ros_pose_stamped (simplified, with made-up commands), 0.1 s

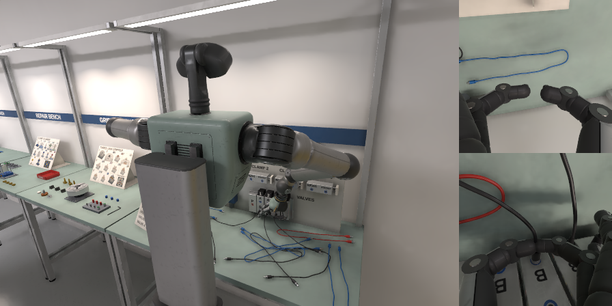R 517 -87 49, 21 27 -94, -12 96 25, 0, tips 0 -8 128, 23 78 145, 0 4 129, -23 78 145. L 456 500 204, 7 -3 -100, 34 94 0, 11, tips 0 15 129, 23 -101 130, 0 -14 131, -23 -101 130. Base. Camera -594 -458 793, 83 47 -31, 48 -88 -5
right_pose: {position: {x: 0.5169, y: -0.0873, z: 0.0494}, orientation: {x: -0.043, y: 0.983, z: 0.134, w: 0.115}}
right_gripper: {position: 0.0000}
right_thumb: {thumb_x: 0.0000, thumb_y: -0.0076, thumb_z: 0.1278}
right_index: {index_x: 0.0230, index_y: 0.0776, index_z: 0.1449}
right_middle: {middle_x: 0.0000, middle_y: 0.0042, middle_z: 0.1295}
right_ring: {ring_x: -0.0230, ring_y: 0.0779, ring_z: 0.1452}
left_pose: {position: {x: 0.4557, y: 0.5002, z: 0.2037}, orientation: {x: 0.173, y: 0.984, z: -0.007, w: 0.035}}
left_gripper: {position: 0.0110}
left_thumb: {thumb_x: 0.0000, thumb_y: 0.0151, thumb_z: 0.1288}
left_index: {index_x: 0.0230, index_y: -0.1013, index_z: 0.1304}
left_middle: {middle_x: 0.0000, middle_y: -0.0136, middle_z: 0.1307}
left_ring: {ring_x: -0.0230, ring_y: -0.1012, ring_z: 0.1305}
base: {forward: 0.0000, left: 0.0000, turn_left: 0.000}

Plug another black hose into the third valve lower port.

right_pose: {position: {x: 0.5329, y: -0.0862, z: 0.0541}, orientation: {x: -0.041, y: 0.983, z: 0.135, w: 0.121}}
right_thumb: {thumb_x: 0.0000, thumb_y: 0.0034, thumb_z: 0.1203}
right_index: {index_x: 0.0230, index_y: 0.0771, index_z: 0.1447}
right_middle: {middle_x: 0.0000, middle_y: -0.0137, middle_z: 0.1168}
right_ring: {ring_x: -0.0230, ring_y: 0.0769, ring_z: 0.1451}
left_pose: {position: {x: 0.4571, y: 0.5005, z: 0.2029}, orientation: {x: 0.173, y: 0.984, z: -0.007, w: 0.034}}
left_gripper: {position: 0.0112}
left_thumb: {thumb_x: 0.0000, thumb_y: 0.0156, thumb_z: 0.1290}
left_index: {index_x: 0.0230, index_y: -0.1028, index_z: 0.1294}
left_middle: {middle_x: 0.0000, middle_y: -0.0141, middle_z: 0.1308}
left_ring: {ring_x: -0.0230, ring_y: -0.1031, ring_z: 0.1294}
